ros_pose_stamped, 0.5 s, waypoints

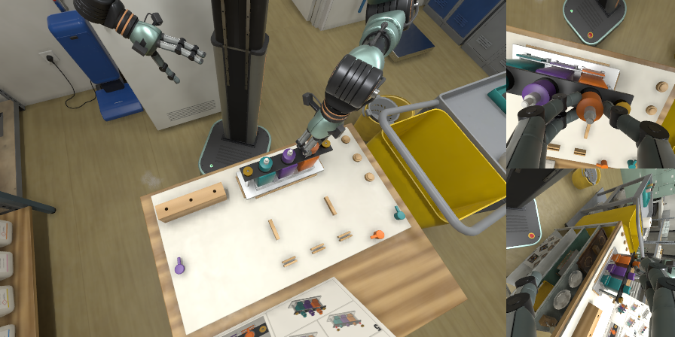R 188 -76 196, -3 76 -65, 1 65 76, 126, tips 0 -75 146, 12 74 147, -12 74 147. L 311 319 158, 0 -1 -100, -73 69 0, 24, tips 0 22 145, 12 -19 146, -12 -20 146. Base. Camera 641 208 692, -38 -5 -92, -24 97 5
right_pose: {position: {x: 0.1878, y: -0.0762, z: 0.1958}, orientation: {x: 0.003, y: -0.909, z: -0.416, w: 0.017}}
right_gripper: {position: 0.1261}
right_thumb: {thumb_x: 0.0000, thumb_y: -0.0749, thumb_z: 0.1456}
right_index: {index_x: 0.0115, index_y: 0.0737, index_z: 0.1467}
right_middle: {middle_x: -0.0115, middle_y: 0.0737, middle_z: 0.1467}
left_pose: {position: {x: 0.3112, y: 0.3190, z: 0.1580}, orientation: {x: 0.396, y: -0.918, z: 0.003, w: 0.002}}
left_gripper: {position: 0.0243}
left_thumb: {thumb_x: 0.0000, thumb_y: 0.0218, thumb_z: 0.1447}
left_index: {index_x: 0.0115, index_y: -0.0193, index_z: 0.1463}
left_middle: {middle_x: -0.0115, middle_y: -0.0200, middle_z: 0.1461}
base: {forward: 0.0000, left: 0.0000, turn_left: 0.000}

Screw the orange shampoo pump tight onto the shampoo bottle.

right_pose: {position: {x: 0.1878, y: -0.0760, z: 0.1950}, orientation: {x: 0.002, y: -0.909, z: -0.416, w: 0.017}}
right_index: {index_x: 0.0115, index_y: 0.0736, index_z: 0.1468}
right_middle: {middle_x: -0.0115, middle_y: 0.0736, middle_z: 0.1468}
left_pose: {position: {x: 0.3132, y: 0.3195, z: 0.1580}, orientation: {x: -0.158, y: -0.987, z: 0.003, w: 0.004}}
left_gripper: {position: 0.0098}
left_thumb: {thumb_x: 0.0000, thumb_y: 0.0066, thumb_z: 0.1390}
left_index: {index_x: 0.0115, index_y: -0.0080, index_z: 0.1426}
left_middle: {middle_x: -0.0115, middle_y: -0.0081, middle_z: 0.1422}
base: {forward: 0.0002, left: -0.0004, turn_left: 0.000}
